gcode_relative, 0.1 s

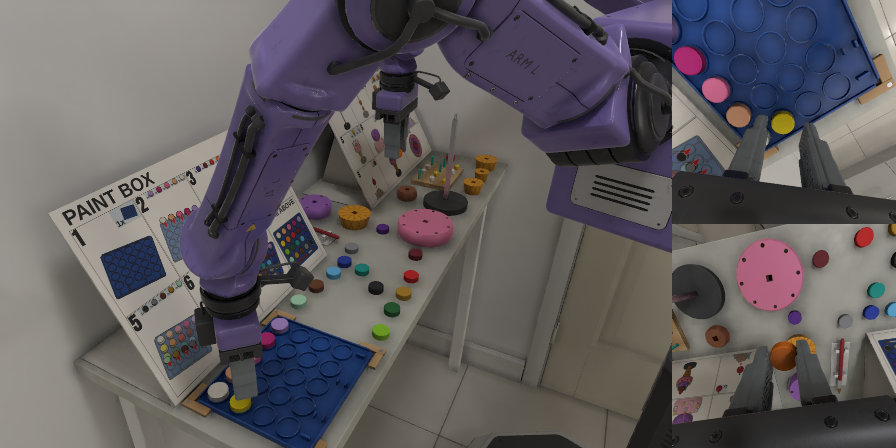R 482 22 970, 1 -4 -100, -26 96 -4, 27. L 336 528 838, 0 0 -100, -87 50 0, 34. Base. Camera -70 778 1335, 60 -63 -50, -73 -69 0

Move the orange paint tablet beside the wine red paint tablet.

T1 G91 G1 X-6.3 Y13.0 Z-11.6 A0.0 B0.0 C0.0 S21.8
